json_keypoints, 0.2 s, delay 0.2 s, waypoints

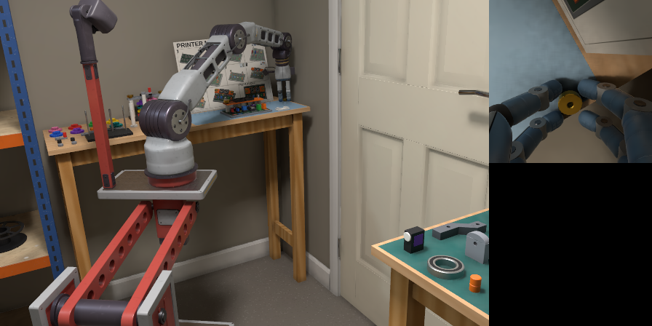R 1025 -315 868, 13 -2 -99, 99 8 12, 15, tips 18 -16 146, 18 16 147, -18 16 146, -18 -16 147. Base. Camera -1072 -509 1272, 93 18 -32, 17 -98 -6
{"arm": {"points": [1010.3, -312.2, 987.2, 1008.1, -316.6, 866.0, 1042.9, -313.7, 870.4], "thumb": [18.4, -15.7, 146.2], "index": [18.4, 15.5, 146.7], "middle": [-18.4, 16.0, 146.4], "ring": [-18.4, -15.8, 146.6]}, "base": [0.0, 0.0, 0.000]}

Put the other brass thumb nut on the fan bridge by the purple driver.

{"arm": {"points": [1009.9, -312.4, 985.0, 1014.7, -316.3, 864.7, 1035.6, -314.6, 867.3], "thumb": [18.4, -8.7, 146.1], "index": [18.4, 7.2, 146.8], "middle": [-18.4, 8.4, 146.4], "ring": [-18.4, -7.5, 146.7]}, "base": [0.1, -0.1, 0.001]}
